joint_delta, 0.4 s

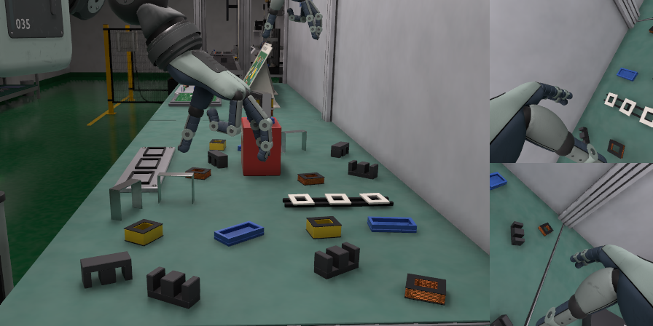R joints 143 -2 -1 119 -1 13 2, 519 -194 205, 0 0 -100, 100 0 0, 81, tips 13 -11 103, 20 89 104, 5 89 105, -8 34 55. L joints 155 41 31 114 46 -5 -27, 517 264 334, 0 0 -100, -100 0 0, 81, tips 13 11 103, 20 -89 104, 5 -89 105, -9 -33 56. Torso joints 839. Base. Camera 694 -753 342, -25 93 -26, 97 26 1

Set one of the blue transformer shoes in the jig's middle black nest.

R504500500505500503500500t500500500i500500500m500500500r500500500 L505502500506502501502500t500500500i500500500m500500500r500500500 B570525413
